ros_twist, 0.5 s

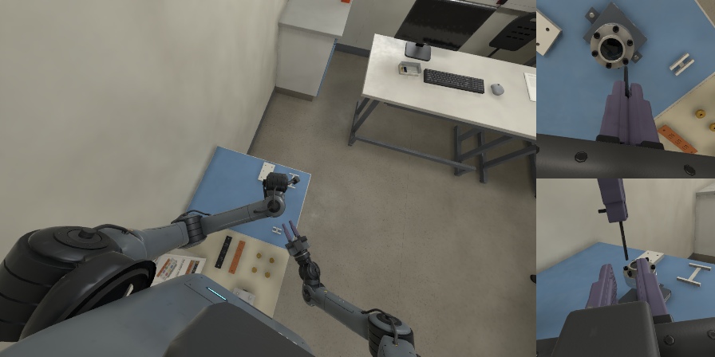R 309 -20 181, 62 79 0, 79 -62 0, 24. L 386 87 218, 0 0 -100, -74 -67 0, 4. Base. Camera 207 25 1013, 29 16 -94, 47 -88 0

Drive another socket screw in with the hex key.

right_twist: {linear: {x: 0.000, y: 0.000, z: 0.000}, angular: {x: 0.00, y: 0.00, z: 0.00}}
right_gripper: {position: 0.024}
left_twist: {linear: {x: 0.000, y: 0.000, z: 0.000}, angular: {x: 0.00, y: 0.00, z: 0.64}}
left_gripper: {position: 0.000}
cmd_vel: {linear: {x: 0.000, y: 0.000}, angular: {z: 0.000}}
